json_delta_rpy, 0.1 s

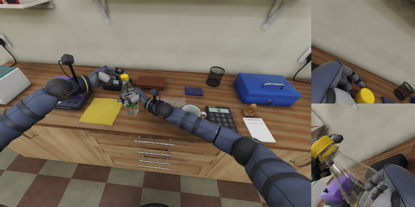R 562 219 940, -16 98 -15, 98 17 9, 11, tips 19 23 122, 18 53 121, 4 43 123, -12 50 119, -27 62 109. L 563 184 1050, 24 -92 -32, -97 -25 0, 28, tips 15 -17 124, 15 -77 125, 6 -44 74, -10 -41 66, -21 -39 60. Camera 130 9 1368, 69 7 -72, 11 -99 0

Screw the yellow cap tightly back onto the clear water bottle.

{"right": {"grip": 0.01, "middle": {"middle_x": -0.5, "middle_y": 1.2, "middle_z": 1.1}, "little": {"little_x": 0.0, "little_y": -1.0, "little_z": 0.1}}, "left": {"position": {"x": 0.2, "y": 0.2, "z": 0.3}, "rotation": {"roll": -0.1, "pitch": -0.1, "yaw": 5.1}}}
